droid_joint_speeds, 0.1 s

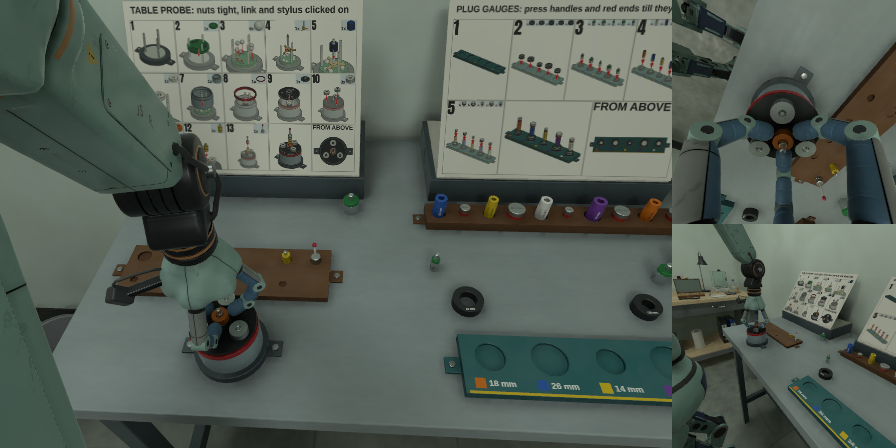R joints -10 8 131 -2 34 11, 331 59 960, 0 0 -100, 100 1 0, 25, tips 0 -21 131, 18 9 131, -17 10 132. Torso joints 280. Base. Camera 27 -127 1467, 69 6 -72, 6 -100 -2

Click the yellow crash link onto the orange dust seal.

[0.00, 0.00, 0.00, 0.00, 0.00, 0.00, 0.81, 0.000, 0.000, 0.000, 0.000, 0.000, 0.000, -0.006, 0.009, 0.001, 0.000, 0.000, 0.000, 0.00]
